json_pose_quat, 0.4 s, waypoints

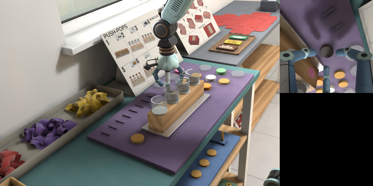R 502 51 54, 0 0 -100, 48 -88 0, 56, tips 0 -36 137, 31 18 137, -31 18 137. Base. Camera -99 985 651, 55 -68 -48, -81 -58 -10
{"arm": {"position": [0.502, 0.051, 0.054], "rotation": [0.001, -0.969, -0.246, -0.001], "gripper": 0.056, "thumb": [0.000, -0.036, 0.137], "index": [0.031, 0.018, 0.137], "middle": [-0.031, 0.018, 0.137]}, "base": [0.000, 0.000, 0.000]}

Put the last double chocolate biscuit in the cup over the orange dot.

{"arm": {"position": [0.504, 0.051, 0.016], "rotation": [0.002, -0.969, -0.246, 0.000], "thumb": [0.000, -0.037, 0.136], "index": [0.032, 0.018, 0.137]}}
